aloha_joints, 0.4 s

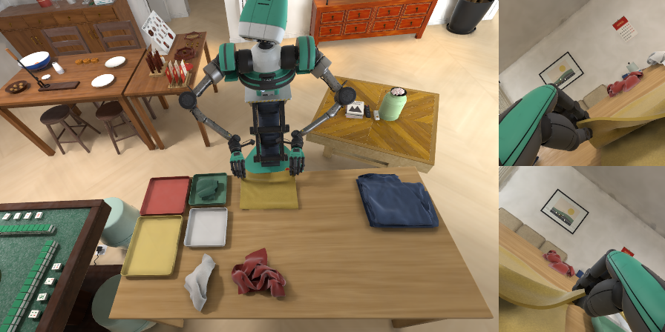R joints 68 52 -114 105 -51 -62 130, 538 -154 74, 75 13 -65, 64 11 76, 0, tips 14 38 125, 20 50 126, 3 47 125, -12 47 121, -27 49 109. L joints 48 46 -89 104 -52 -59 114, 538 104 75, 76 -10 -65, -64 9 -76, 0, tips 15 -36 125, 23 -51 126, 3 -51 126, -12 -47 122, -28 -49 109. Torso joints 288. Base. Camera 1280 -20 1108, -61 -8 -79, -1 100 -9
[0.831, 0.802, -1.556, 1.811, -0.900, -1.037, 1.990, 0.00, 0.015, -0.036, 0.125, 0.023, -0.051, 0.126, 0.003, -0.051, 0.126, -0.012, -0.047, 0.122, -0.028, -0.049, 0.109, 1.184, 0.902, -1.985, 1.827, -0.888, -1.089, 2.264, 0.00, 0.014, 0.038, 0.125, 0.020, 0.050, 0.126, 0.003, 0.047, 0.125, -0.012, 0.047, 0.121, -0.027, 0.049, 0.109, 0.288, 0.000, 0.000, 0.000]

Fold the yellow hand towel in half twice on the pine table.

[0.824, 0.806, -1.554, 1.833, -0.842, -1.039, 1.948, 0.00, 0.018, -0.060, 0.116, 0.020, -0.037, 0.120, 0.004, -0.045, 0.123, -0.012, -0.047, 0.122, -0.028, -0.049, 0.109, 1.179, 0.916, -1.986, 1.860, -0.839, -1.084, 2.221, 0.00, 0.017, 0.060, 0.116, 0.019, 0.038, 0.121, 0.004, 0.042, 0.122, -0.012, 0.047, 0.121, -0.027, 0.049, 0.109, 0.288, 0.000, 0.000, 0.000]
